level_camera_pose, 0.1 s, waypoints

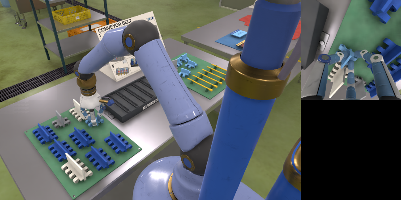R -243 691 733, -1 100 0, -72 0 -69, 22, tips 0 -19 147, 17 10 147, -16 10 147. Base. Camera 725, 0 62 78, 100 0 0
R439673433499600500428500431022t500500500i500500500m500500500 B500500500

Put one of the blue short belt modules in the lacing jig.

R439673433499600500428500431010t500506500i495496500m505496500
